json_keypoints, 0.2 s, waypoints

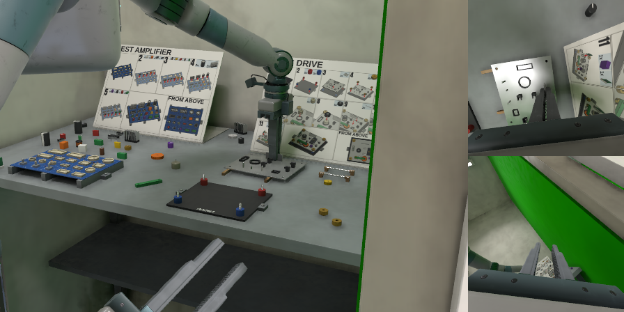R 221 -215 169, 81 36 46, 59 -43 -69, 30. L 625 556 24, 0 0 -100, 75 66 0, 4. Base. Camera 23 -802 512, 32 89 -31, 94 -33 1
{"right": {"points": [123.6, -258.3, 114.0, 206.1, -203.8, 186.7, 235.4, -225.4, 152.1]}, "left": {"points": [624.7, 556.7, 144.5, 633.6, 564.3, 24.5, 616.0, 548.7, 24.5]}, "base": [0.0, 0.0, 0.000]}

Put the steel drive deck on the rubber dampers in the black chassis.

{"right": {"points": [123.7, -258.3, 114.0, 206.1, -203.9, 186.6, 235.5, -225.4, 152.1]}, "left": {"points": [624.3, 556.5, 148.1, 632.0, 563.1, 28.1, 617.0, 549.8, 28.1]}, "base": [-0.1, 0.1, 0.000]}
